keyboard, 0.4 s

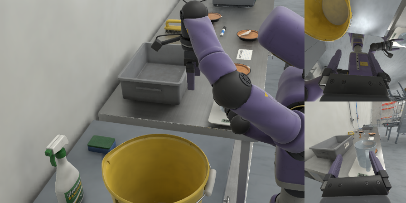R 242 739 1186, -1 -9 100, 100 0 1, 68. L 82 500 884, 0 100 0, 29 0 96, 68. Camera 942, -3 54 84, 100 6 0

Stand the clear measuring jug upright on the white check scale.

esc
